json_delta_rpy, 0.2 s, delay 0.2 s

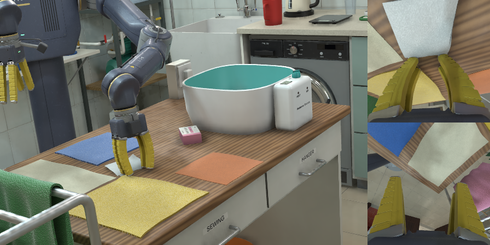R 592 -140 236, 0 0 -100, 91 -42 0, 110. L 766 134 10, 15 3 -99, -24 97 0, 44. Camera 2342 -215 634, -91 29 -30, 33 94 -10

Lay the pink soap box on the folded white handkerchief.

{"left": {"position": {"x": -7.0, "y": 2.2, "z": 13.2}, "rotation": {"roll": 0.0, "pitch": 1.0, "yaw": -0.3}, "grip": 0.50}}
